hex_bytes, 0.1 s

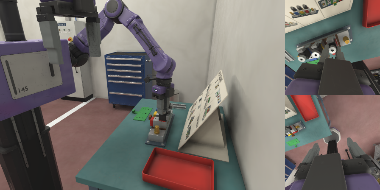R -138 43 369, 0 100 0, -47 0 -88, 94. L 87 342 709, 0 100 0, -75 -1 -66, 25. Base. Camera 468, -1 35 94, 100 2 0

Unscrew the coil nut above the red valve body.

8008008008008008000008008008008008015C7CC3800800800
